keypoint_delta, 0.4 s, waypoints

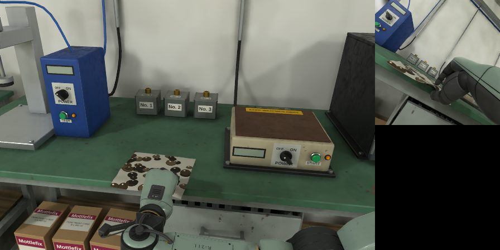R -65 518 675, 11 64 76, 14 -77 63, 9, tips 20 37 149, 20 79 150, 8 52 89, -13 48 80. Camera 1385, 1 43 90, 100 -1 0

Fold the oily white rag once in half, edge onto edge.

R501500500500492505498506494t499508500i500494500m500500500r500500500
